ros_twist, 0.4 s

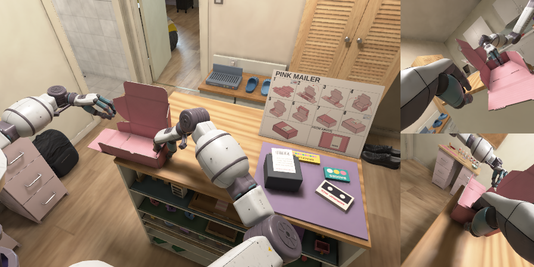R 673 47 914, 0 3 -100, 0 100 3, 4, tips 21 60 150, 30 83 153, 6 85 153. L 782 422 948, 21 -63 -75, -22 71 -67, 10, tips 22 -43 153, 30 -73 155, 6 -73 155. Base. Camera 126 -342 1649, 67 29 -68, 38 -93 -3

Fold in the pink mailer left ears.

right_twist: {linear: {x: 0.000, y: 0.000, z: 0.000}, angular: {x: 0.00, y: 0.00, z: 0.00}}
right_gripper: {position: 0.001}
right_thumb: {thumb_x: 0.000, thumb_y: 0.000, thumb_z: 0.000}
right_index: {index_x: 0.000, index_y: 0.000, index_z: 0.000}
right_middle: {middle_x: 0.000, middle_y: 0.000, middle_z: 0.000}
left_twist: {linear: {x: -0.013, y: -0.084, z: -0.029}, angular: {x: -0.05, y: -0.01, z: 0.06}}
left_gripper: {position: 0.010}
left_thumb: {thumb_x: 0.000, thumb_y: 0.000, thumb_z: 0.000}
left_index: {index_x: 0.000, index_y: 0.000, index_z: 0.000}
left_middle: {middle_x: 0.000, middle_y: 0.000, middle_z: 0.000}
cmd_vel: {linear: {x: 0.000, y: 0.000}, angular: {z: 0.000}}
